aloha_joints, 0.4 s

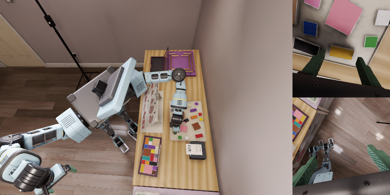R joints 25 134 31 89 138 -111 21, 358 -398 530, 0 0 -100, 0 -100 0, 110. L joints -51 128 53 109 89 -63 101, 466 292 47, 0 0 -100, 72 -70 0, 68. Torso joints 412. Base. Camera 690 -109 1310, -41 30 -86, 69 72 -7
[-0.891, 2.240, 0.933, 1.903, 1.557, -1.094, 1.758, 0.62, 0.438, 2.338, 0.534, 1.554, 2.401, -1.943, 0.374, 1.00, 0.412, 0.000, 0.000, 0.000]

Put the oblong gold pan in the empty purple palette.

[-0.922, 2.278, 0.886, 1.878, 1.534, -1.025, 1.788, 0.62, 0.436, 2.335, 0.532, 1.559, 2.400, -1.939, 0.376, 1.00, 0.414, 0.000, 0.000, 0.000]
